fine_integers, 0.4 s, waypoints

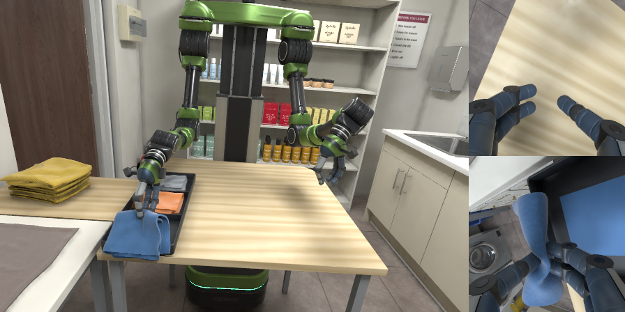R 723 -276 100, 52 -4 -85, -83 20 -51, 3, tips 0 -14 144, 12 6 145, -12 4 145. L 565 282 171, 0 0 -100, 42 -91 0, 24, tips 0 21 146, 12 -20 147, -12 -20 147. Base. Camera 1398 -62 534, -94 4 -34, 1 100 8
72252,-27573,10006,-16953,20975,-5184,255,0,-1440,14397,1152,600,14512,-1151,449,14487,56482,28191,17098,30654,6825,58,2434,0,2112,14562,1152,-2048,14668,-1152,-2014,14687,0,0,0

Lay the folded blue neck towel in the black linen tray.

69516,-27542,8580,-16803,20808,-5422,0,0,762,13235,1152,-1047,13645,-1152,-1150,13657,56482,28194,17100,30645,6824,59,2433,0,2106,14565,1152,-2108,14669,-1151,-2052,14692,-21,-3,0
